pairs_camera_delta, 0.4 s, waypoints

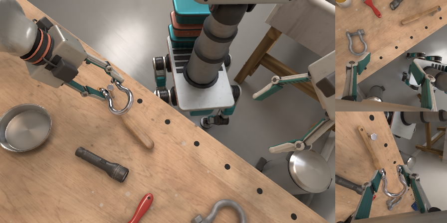R -151 -65 579, 45 27 85, 72 -67 -17, 56. L 208 19 469, -44 40 80, -14 -92 38, 104. Camera 715, 11 -39 -91

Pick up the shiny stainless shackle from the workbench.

R: position x=+105 y=+41 z=-47 rotation rx=-12.7 ry=+9.2 rz=-25.9 grip=-10 | L: position x=+0 y=+0 z=+0 rotation rx=+0.1 ry=+0.0 rz=+0.0
